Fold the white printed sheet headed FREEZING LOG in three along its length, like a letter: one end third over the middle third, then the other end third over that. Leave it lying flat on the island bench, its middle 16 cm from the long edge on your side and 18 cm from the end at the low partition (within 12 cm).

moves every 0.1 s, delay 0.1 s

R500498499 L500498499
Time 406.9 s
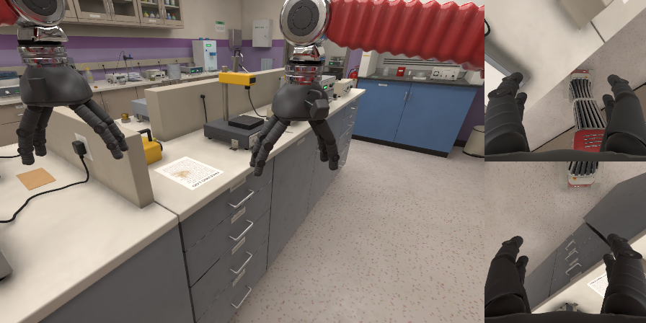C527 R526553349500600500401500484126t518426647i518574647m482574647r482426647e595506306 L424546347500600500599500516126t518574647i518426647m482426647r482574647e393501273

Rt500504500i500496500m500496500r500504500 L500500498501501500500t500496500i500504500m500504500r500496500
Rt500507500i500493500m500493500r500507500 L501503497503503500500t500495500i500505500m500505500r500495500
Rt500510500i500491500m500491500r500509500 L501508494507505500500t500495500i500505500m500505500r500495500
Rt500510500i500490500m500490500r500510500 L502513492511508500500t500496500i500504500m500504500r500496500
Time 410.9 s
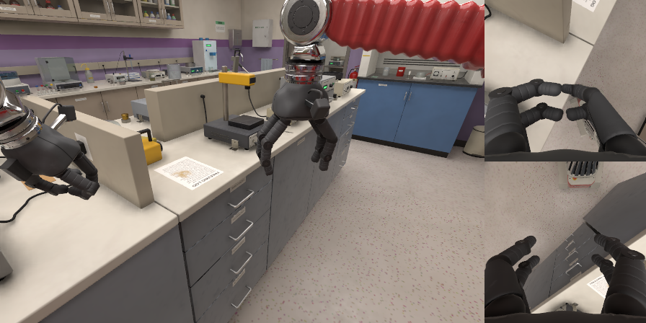C527 R526552349500600500401500484090t518447647i518553646m482553646r482447646e595506306 L427563340507591542598500482000t500501646i518487612m482489609r482510610e370513252

Re500502500 Lt500499500e501499499
Re499504500 Le501501499
R500498499e499506500 L501497499t500499501i500501499e501506500
R500497499e498507499 Le501508500
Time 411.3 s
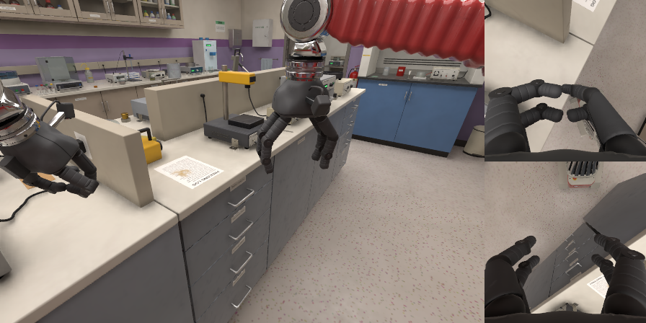C527 R526551349500600500401500484090t518447647i518553646m482553646r482447646e595505306 L427562340507591542598500482000t500500646i518488609m482489608r482511608e370511252

Re498509500 Le501510500
Re498511500 Le501512500
Re497511500 Le501513500
Re497513500 Le501514501
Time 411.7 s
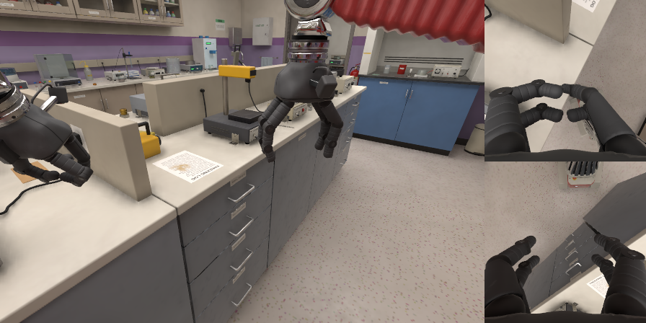C527 R526543347500600500401500484090t518447647i518553646m482553646r482447646e594502304 L428554338507591542598500482000t500500647i518489608m482489608r482511608e371508250

R500497499e496513501 Le501514501
Re496513501 Le501514502
Re496513501 Le501514502
Re496512501 L500498499e502514502
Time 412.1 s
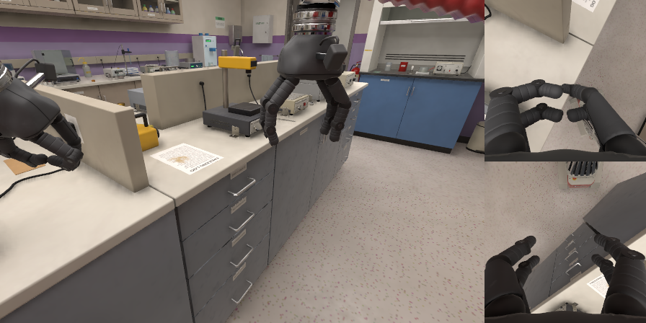C527 R527535344500600500401500484090t518447647i518553646m482553646r482447646e593499302 L428546335507590542598500482000t500500647i518489608m482489608r482511608e372506248

Re495513501 Le502514502
R500499499e495514501 Le502515503
Re495514501 Le502515503
Re495513501 Le502514503
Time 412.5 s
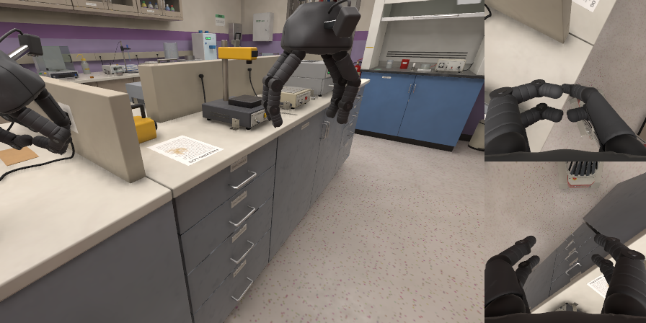C527 R527526341500600500401500484090t518447647i518553646m482553646r482447646e591496299 L428536332508590542598500482000t500500647i518489608m482489608r482511608e373503246

Re495511501 L500499499e502512503
R500499499e496509501 Le502510503
Re497508501 Le501508502
hold
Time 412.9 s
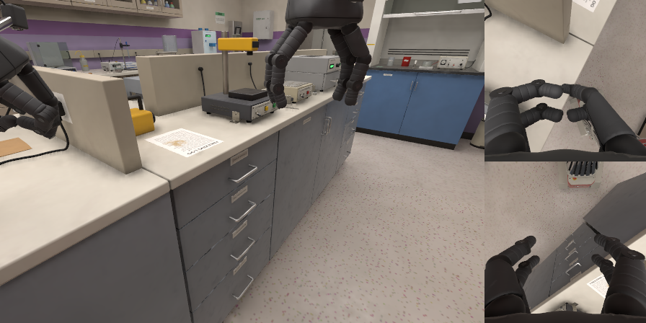C527 R528518338500600500401500484090t518447647i518553646m482553646r482447646e590493297 L429529329508590542598500482000t500500647i518489608m482489608r482511608e375501245

R500500499e499504501 L500500499e500504501
hold
hold
hold
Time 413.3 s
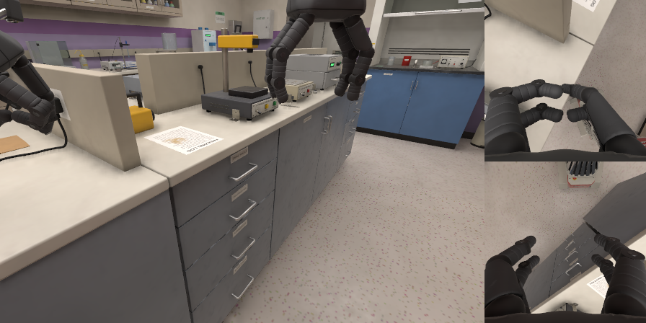C527 R528517338500600500401500484090t518447647i518553646m482553646r482447646e589493297 L429528329507591542598500482000t500500647i518489608m482489608r482511608e375501244

hold
hold
hold
R499499500
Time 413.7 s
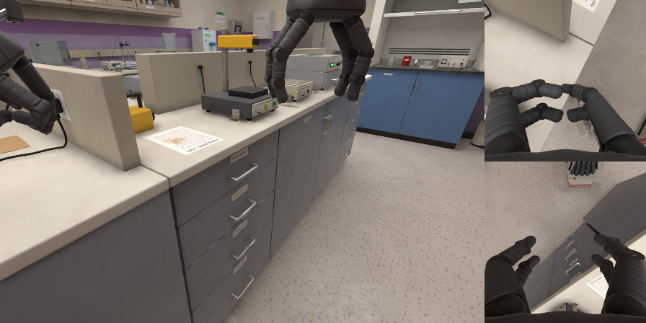C527 R528517338500600500401500484090t518447647i518553646m482553646r482447646e589493297 L429528329507591542598500482000t500500647i518489608m482489608r482511608e375501244

R493499505502500503500
R484500512503501506500
R475502519504502509500e489511512
R467503526506503512500e486516517
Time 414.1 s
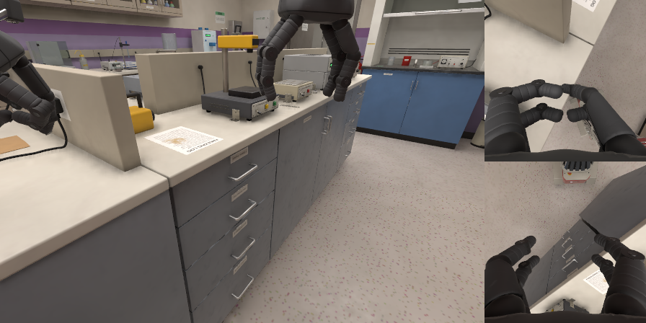C527 R523517342494600503401494485090t518447647i518553646m482553646r482447646e587494298 L429528329507591542598500482000t500500647i518489608m482489608r482511608e375501245

R461503532507504515500e484518518
R455502537507505519500e482521519
R452503541507506521500e480527521
R452504545506507523500e479530521
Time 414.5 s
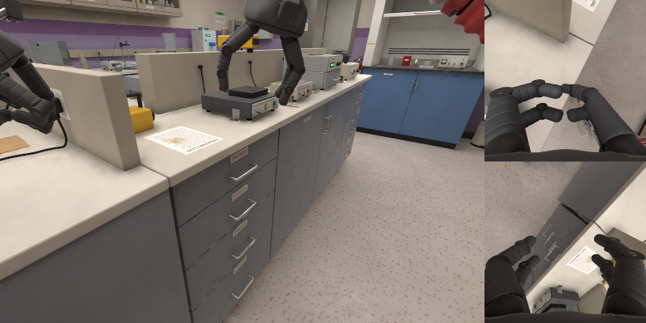C527 R504519357470595513405472490090t518447647i518553646m482553646r482447646e580501306 L429528329507590542598500482000t500500647i518489608m482489608r482511608e375501245

R453506548505509524500e479533519
R455508550504511525500e477536519
R462510549502511524500e478539516
R468515549501512524500e481539515
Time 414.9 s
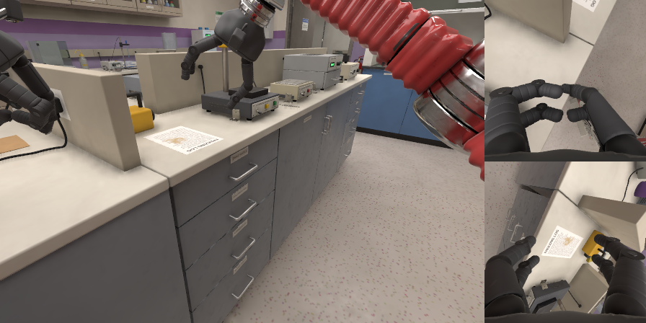C527 R483522378442578523419441500090t518447647i518553646m482553646r482447646e569515314 L429528329507590542598500482000t500500647i518489608m482489608r482511608e375501244

R476519547500513522500e483537512
R482522543499513519500e484537509 L501498499
R487522537498512516500e486532505
R492522530498510513500e489529503
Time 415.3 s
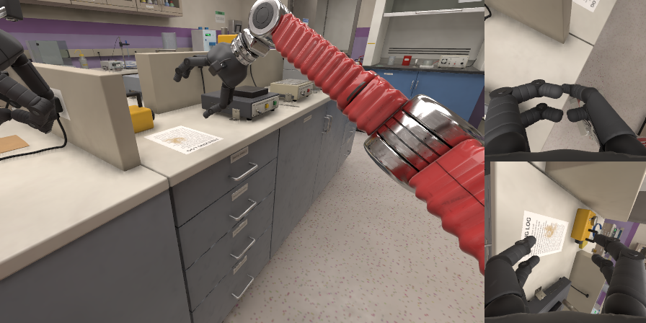C527 R472530398427560533442420515090t518447647i518553646m482553646r482447646e559530319 L429527329507590542598500482000t500500647i518489608m482489608r482511608e375501244

R495521524498509510500
R497515517499507507500
R499507508500504504500
R500502502
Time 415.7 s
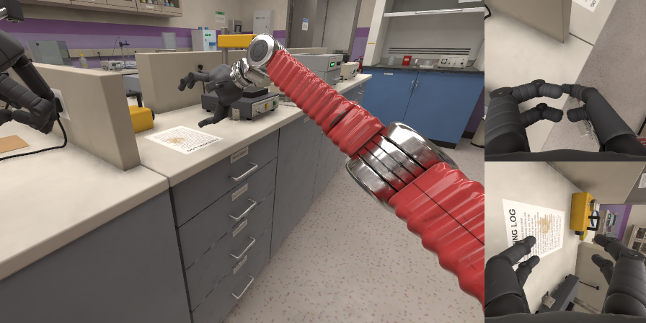C527 R470539408424551540455414523090t518447647i518553646m482553646r482447646e555539320 L429528329507591542598500482000t500500647i518489608m482489608r482511608e375501244

R500499500
hold
hold
hold
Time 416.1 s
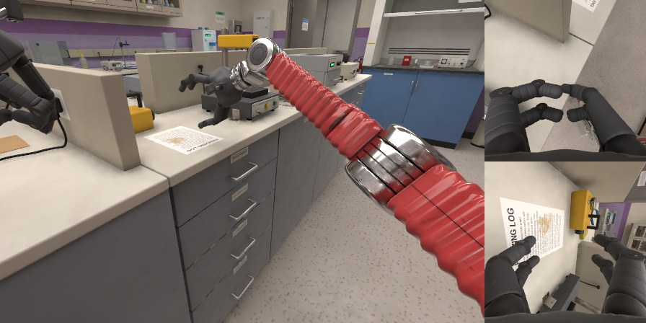C527 R470539408424550541456414523090t518447647i518553646m482553646r482447646e555540320 L429528329507591542598500482000t500500647i518489608m482489608r482511608e375501244

hold
hold
R501497499
hold
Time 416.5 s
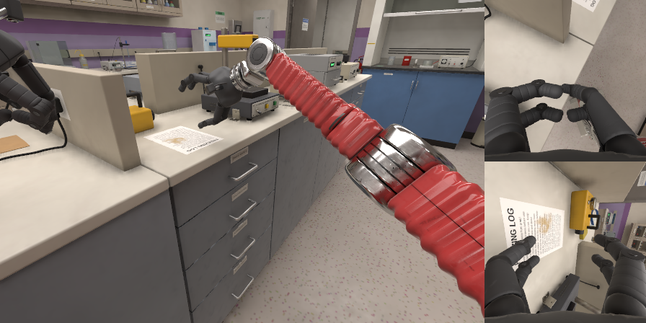C527 R470539408424550541455414523090t518447647i518553646m482553646r482447646e555540320 L429528329507591542598500482000t500500647i518489608m482489608r482511608e375501244

hold
hold
R498502500
R496506502
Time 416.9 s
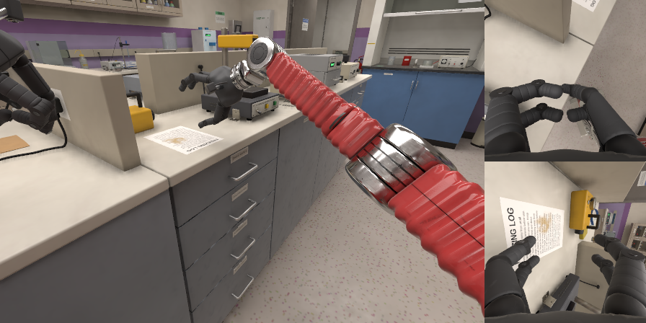C527 R470539409424550541456414523090t518447647i518553646m482553646r482447646e555540320 L429528329507591542598500482000t500500647i518489608m482489608r482511608e375501244

R493512505
R491517508500500501500
R491519507
R494519505
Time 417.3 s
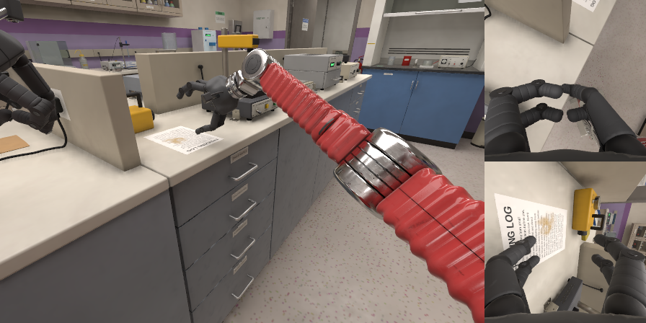C527 R467545411423550540456413524090t518447647i518553646m482553646r482447646e551541319 L429528329507591542598500482000t500500647i518489608m482489608r482511608e375501244

R497515502500500500500
R499509500
R500503499
hold
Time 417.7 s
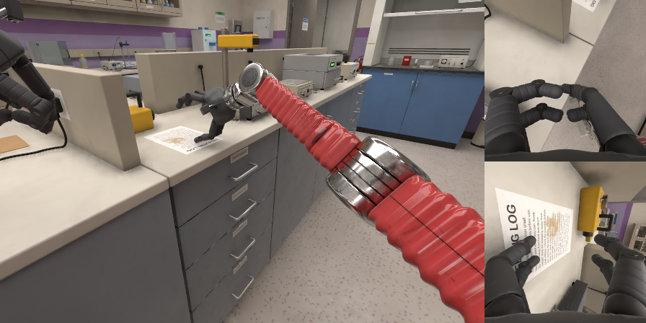C527 R465552412423550540456413523090t518447647i518553646m482553646r482447646e548545319 L429528329507591542598500482000t500500647i518489608m482489608r482511608e375501244

hold
R500499499
R500501499
R500503499
R500503499
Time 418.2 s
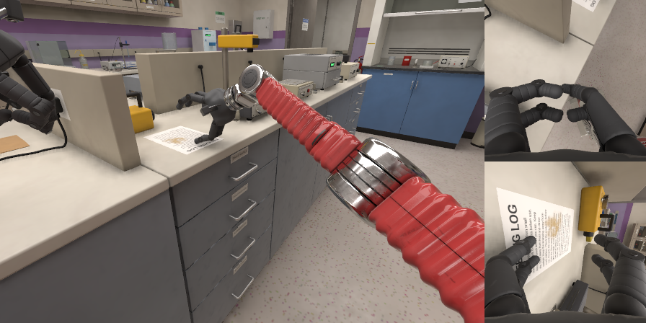C527 R465552412423550540456413524090t518447647i518553646m482553646r482447646e549545319 L429528329507591542598500482000t500500647i518489608m482489608r482511608e375501244

R500502499
R501503499
R500498500t500498500
R500497500t500497500
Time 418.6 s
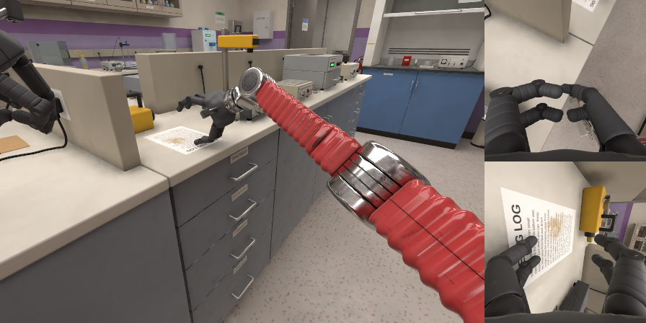C527 R465554412423550540456413523088t518449647i518553646m482553646r482449646e549546320 L429528329507591542598500482000t500500647i518489608m482489608r482511608e375501245

Rt500496500
hold
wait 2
R500499499t500497499
R500500499500501500500
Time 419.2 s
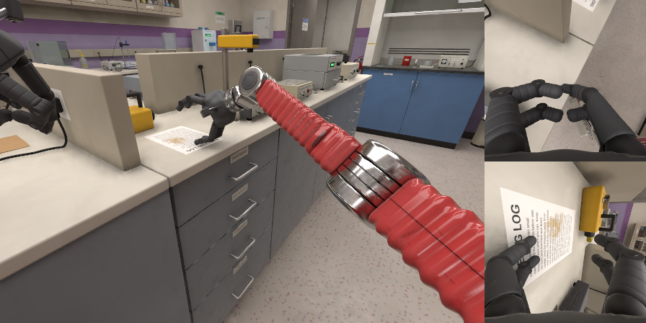C527 R465553412423550540456413524090t518448647i518553646m482553646r482447646e549546319 L429528329507591542598500482000t500500647i518489608m482489608r482511608e375501244

R501500498500504500500
R502501497500507500500
R502501494500512500500
R502501492500517500500t500496500
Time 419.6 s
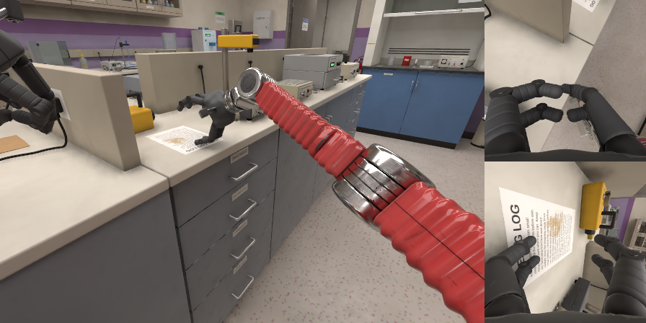C527 R466553412426550544458413526089t518448646i518553646m482553646r482448646e552548320 L429528329507591542598500482000t500500647i518489608m482489608r482511608e375501244

R502501490500521500500
R502501489500522500500r500498500
R502501489500523500500t500495500
R503501490500523500500t500494500r500497500
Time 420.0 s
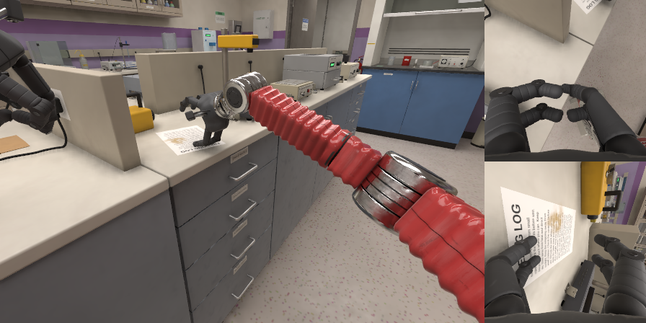C527 R467553409442550564467413537088t518449646i518553646m482553646r482449647e560550321 L429528329508591542598500482000t500500647i518489608m482489608r482511608e375501245

R503501489500523500500r500496500
R503501488500524500500t500493500
R503500489500523500500r500495500e483494499
R503501490500522499500t500493500e480494498
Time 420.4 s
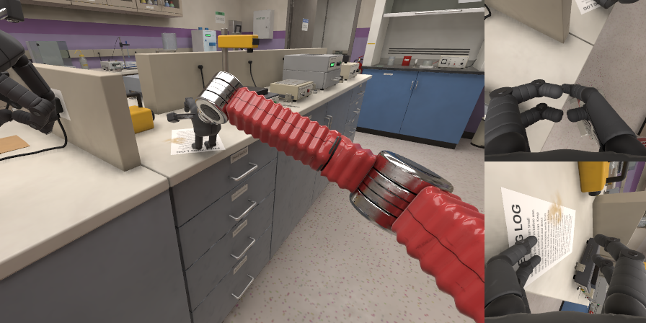C527 R470553405466549580482413546088t518449647i518553646m482553646r482449647e557550321 L429528329507591542598500482000t500500647i518489608m482489608r482511608e375501245

R503501489500522499500t500493499e475493498
R503501488500523500500t500493499r500495499
R503501488500524500500t500492499
R504501488500524499500
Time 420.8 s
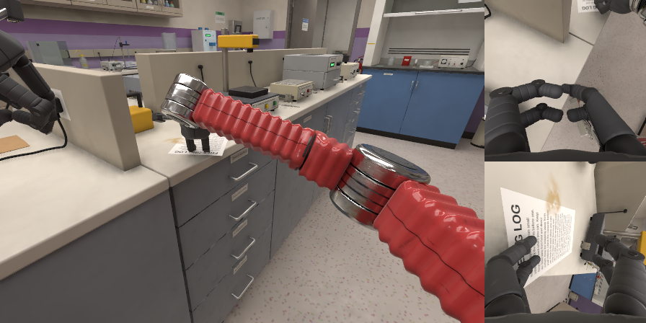C527 R472553401494549587498413549089t518448647i518553646m482553646r482448647e548546319 L429528329507591542598500482000t500500647i518489608m482489608r482511608e375501245

R503501487500523499500
R503502487500523500500t500492499
R503502489500520500500
R502501491499516499500r500494500
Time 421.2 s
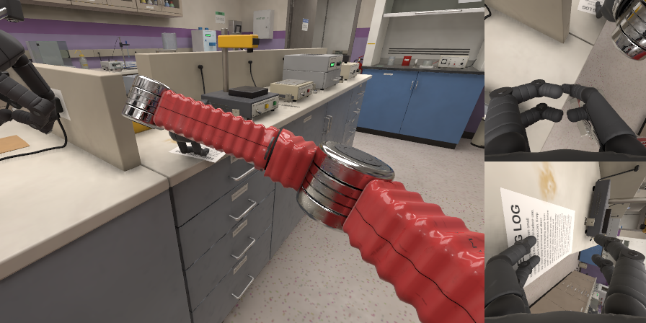C527 R474553396523549584515413547089t518448647i518553646m482553646r482448647e534544316 L429527329507591542598500482000t500500647i518489608m482489608r482511608e375501245

R502501494499510499500
R501500496500505499500t500492499
R501496498
R501491499500501500500r500495499
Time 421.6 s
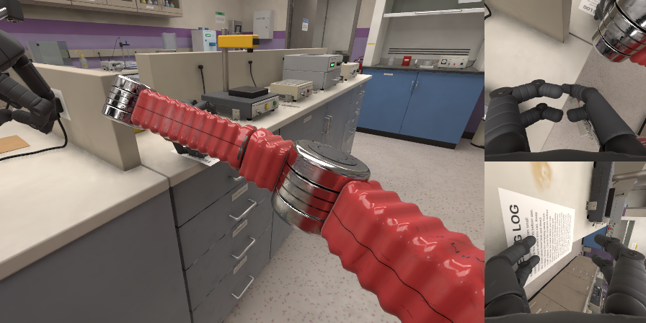C527 R475553394536549579522413544091t519447647i518553646m482553646r482447647e526542312 L429527329507591542598500482000t500500647i518489608m482489608r482511608e375501245

R502485499500500503500r500498499
R505481499501500507500t500503500i500498500m500498500
R512483500502500516500t500510501i500494500m500494500r500505500e528497510
R519489501503499524500t500514500i500491500m500491500r500509500
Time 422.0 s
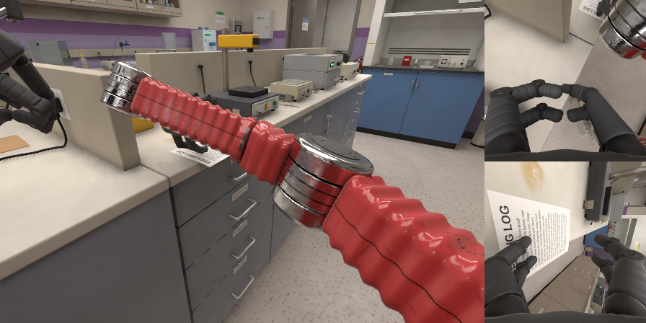C527 R476548394535551579526414544096t519441646i518553646m482553646r482443646e527540313 L429527329508591542598500482000t500500647i518489608m482489608r482511608e375501244

R526494503504499532500t500512500i500489500m500489500r500511500
R528497503505500536500t500508500i500489500m500489500r500512500
R530496502505500538500t500505500i500489500m500489500r500511500
R530497502505500539500t500505500i500489500m500489500r500512500e555540502 L501498499
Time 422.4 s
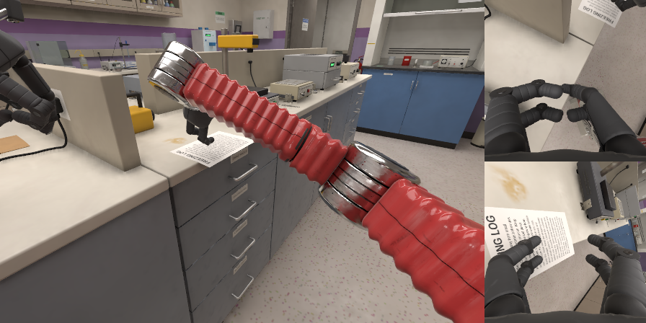C527 R485546395509556582561432540069t518456646i518541646m482541646r482454646e548548319 L429528329508591542598500482000t500500647i518489608m482489608r482511608e375501244

R529498502505500539500t500506500i500488500m500488500r500511500e550541497 L504499502502500500500
R528499503504500538500t500508500i500488500m500488500r500512500e543544492 L509500506504501499500
R525501504501500535500t500509500i500489500m500489500r500512500e533541488 L516501513507502498500
R521504505497499534500t500510500i500495500m500495500r500511500e524536487 L523501519510502498500
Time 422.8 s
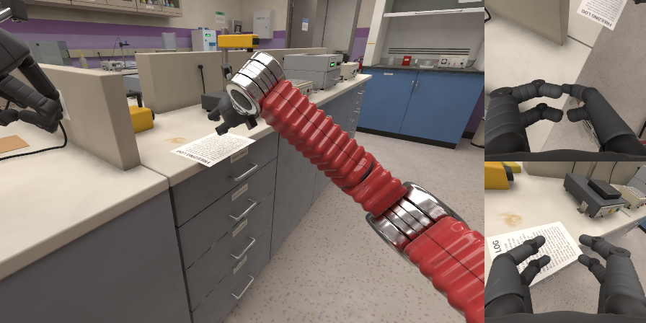C527 R497544396478547585590475537048t518463646i518527646m482527646r482468646e570566319 L431528330508589544598500482000t500500647i518489608m482489608r482511608e375501245

R517509507492498534500t500511500i500496500m500496500r500504500e516534487 L527502522512502497500
R516513509488497535500t500510500r500504500e511532487 L530503525513502496500
R515514511486497535500t500503499i500492498m500492498r500507498 L531503527515503496500
R514514510485496535500t500512495i500478491m500478491r500524492 L532503527515503497500
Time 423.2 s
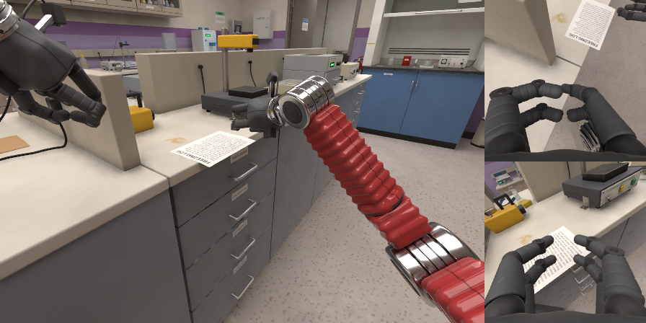C527 R504548400453538579588528538028t518477646i518521646m482521646r482477646e578581313 L442529341513580558598499479000t500500647i518489608m482489608r482511608e378501250

R513515509485496535500t500502501i500501501m500501501r500500501 L531503528514503497500
R514516510485496535500t500505499i500497499m500497499r500504499 L529505530513503497500
R513516510485496534500t500496503i500512504m500512504r500489504 L525508533510502497500e515502521
R511515508486497532500t500499501i500505502m500505502r500496502 L519510534506501498500
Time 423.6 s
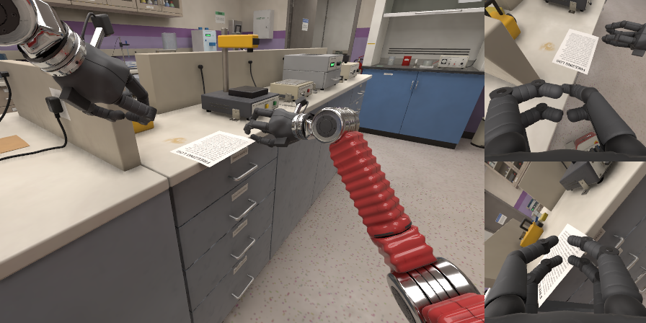C527 R510555404431525568557577530014t518483645i518513645m482513645r482486645e577593307 L456531355519566572597500474000t500500647i518489608m482489608r482511608e383502259

R509519506484497532500t500499501i500501501m500501501r500499501 L514512536504500499500
R507524505483496529500t500505499i500492498m500492498r500508498 L510513536
R503521503486496523500t500501500i500501500m500501500r500499500 L508512534
R501514501490497515500i500504501m500504501r500497501 L507510530
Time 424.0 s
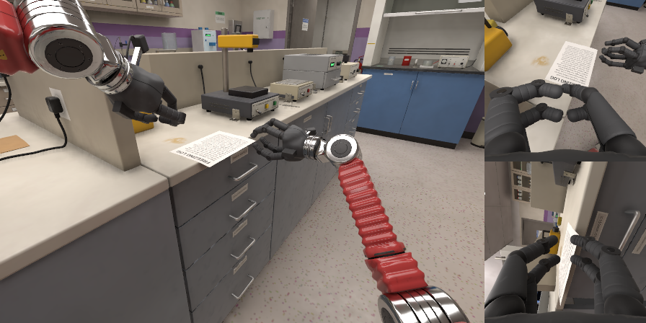C527 R514564407420506560514599509016t518483646i518514645m482514645r482485646e573601302 L463536370521562576596500474000t500500647i518489608m482489608r482511608e391504269

R500506499495499507500t500498501 L505507521
L503504512
L501500505
L501499501
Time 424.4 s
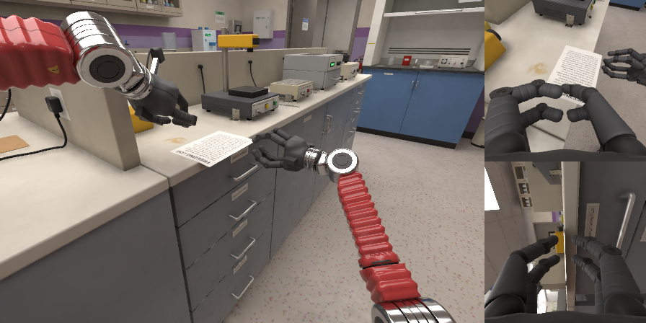C527 R514568407419500558500600500020t518482647i518518646m482518646r482483646e570604300 L465540381521562576596500473000t500500647i518489608m482489608r482511608e396507276

hold
hold
L499502502
L499506507e503502503
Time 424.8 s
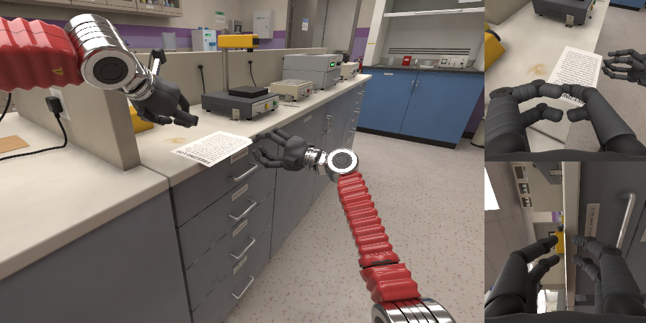C527 R514568408419500558500600500020t518482647i518518646m482518646r482482646e570604300 L465541381521561576596500473000t500500647i518489608m482489608r482511608e397508276

L499512514
L499517519
L498521522
Rt500502500i500499500m500499500r500501500 L498521523
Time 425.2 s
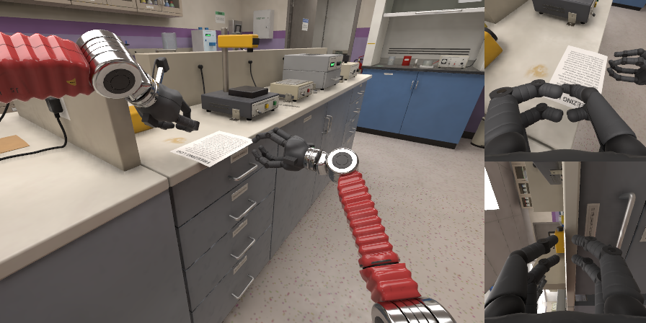C527 R514568407419500558500600500020t518482647i518518646m482518646r482482646e570604300 L465546387521562576596500474000t500500647i518489608m482489608r482511608e399510280

R498498500t500502499i500498499m500498499r500502499 L499522522500500500500
R496498502t500506498i500492498m500492498r500508498 L499522519
R492499504500499500500t500501500i500498500m500498500r500501500 L499519511
R489498506t500503499i500497499m500497499r500504499 L499516504
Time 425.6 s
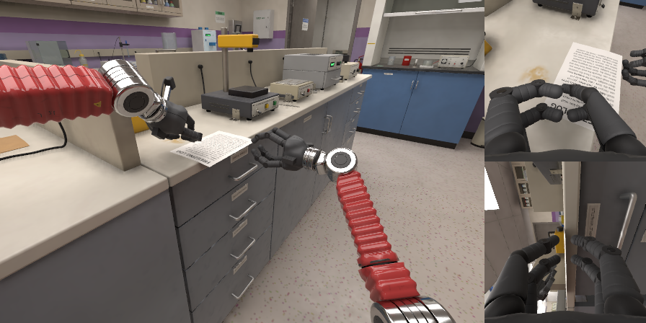C527 R513568408419500558500600500014t518485646i518515645m482515645r482485646e570604300 L464557397521562576596500473000t500500647i518489608m482489608r482511608e403518285

R487498506500499500500t500498501i500502501m500502501r500498501 L500514500
R487499506500499500500i500502501m500502501r500498501 L500512499
R490499505 L500509499
R494498503 L500505499
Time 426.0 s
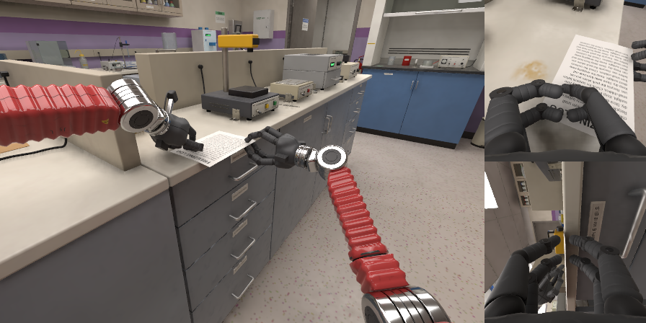C527 R508568411418500557500600500013t518485646i518514646m482514646r482486646e566601303 L464564398521562576596500473000t500500647i518489608m482489608r482511608e403521287

hold
L499504500
R500499500t500501500i500499500m500499500r500501500 Lt498502500
Rt500505500i500496500m500496500r500504500
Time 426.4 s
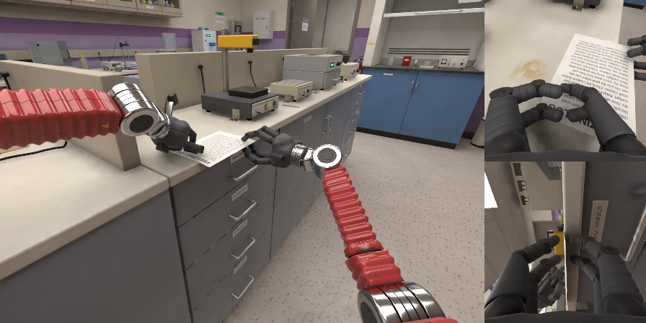C527 R506568412418500557500600500015t518485646i518515646m482515646r482485646e565600304 L464564398521561576596500473000t501498647i518489608m482489608r482511608e403522287

Lt498503500
Rt500505500i500496500m500496500r500505500 Lt498502500
Rt500505500i500496500m500496500r500505500 Lt497503500
Rt500505500i500496500m500496500r500505500
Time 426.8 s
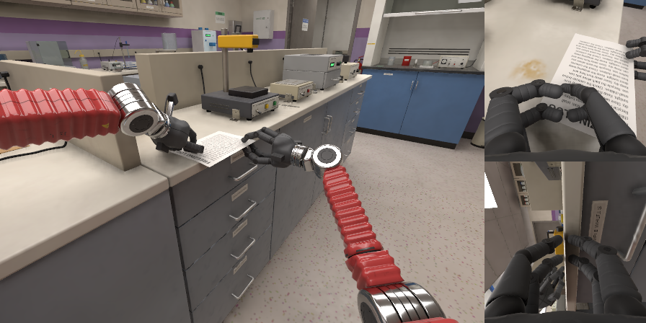C527 R506568412418500557500600500006t519490646i518512646m482512646r482489646e565600304 L464564398521561576596500473000t501500646i518489608m482489608r482511608e403522287

Rt500505500i500496500m500496500r500505500 Lt497502500
Rt500505500i500495500m500495500r500505500 Lt497500499
Rt500505500i500495500m500495500r500505500 Lt497503500
Rt500506499i500493499m500494499r500507499 Lt497501500
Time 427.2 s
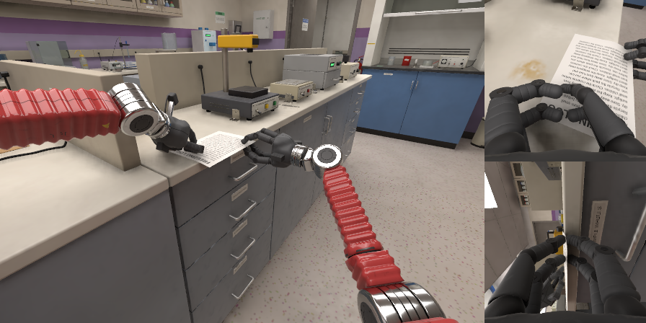C527 R506568412418500557500600500000t519494647i518509647m482509647r482493647e565600304 L464564398521561576596500473000t501499646i518489608m482489608r482511608e403522287

Rt500503499i500497499m500492499 Lt497503500
Rt500505498i500494498m500495498r500506498 Lt497501499
Rt500510495i500488494m500488494r500512494 Lt497504500
Rt500514493i500481491m500482491r500519490
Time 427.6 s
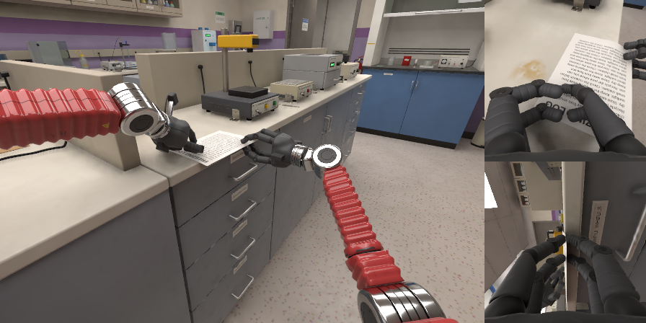C527 R506568412418500557500600500000t519494648i518509648m482508649r482493649e565600304 L464564398521561577596500473000t500500646i518489608m482489608r482511608e403522287

Rt500517492i500478489m500478489r500522488 Lt497506500
hold
Rm500479489 Lt497506501
Lt497506501
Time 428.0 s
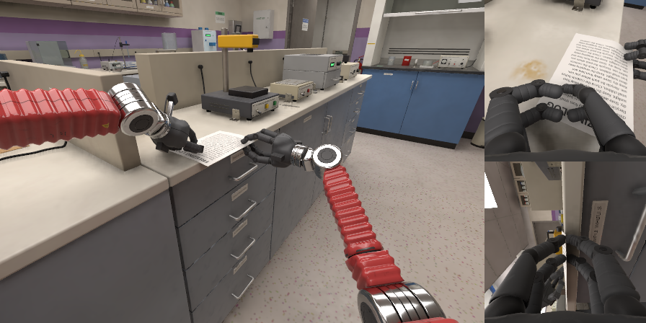C527 R506568412418500557500600500000t519495648i518509648m482508648r482493648e565600304 L464564399521561577596500473000t500502645i518489608m482489608r482511608e403522287

Lt497507501
Lt497508501
Lt497509502
R500497500503499498500 Lt497509502
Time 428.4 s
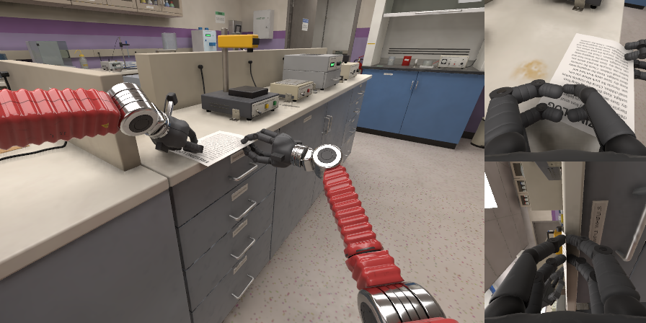C527 R506568412418500557500600500000t519495648i518509648m482508648r482493648e565600304 L463564399521561577596500474000t500503645i518489608m482489608r482511608e403522287

R500496500507499495500
R499493499513500491500 Lt498509502
R499490498520500486500
R499487497526500482500
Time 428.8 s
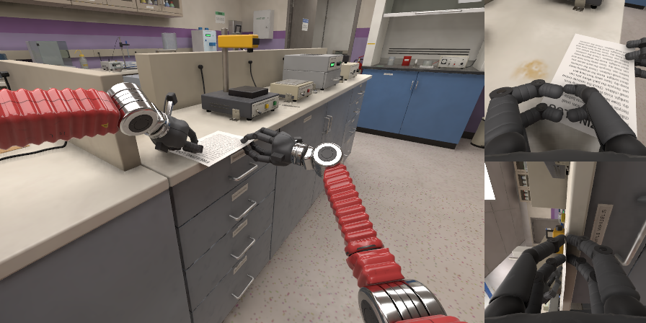C527 R506566412417500556507599511000t519495648i518509648m482508648r482493648e565599305 L463564399521561577596500474000t500505646i518489608m482489608r482511608e403522287

R498486496528500481500
R497486495529500480500e509496502
R497488495528500480500
R497489494528500481500
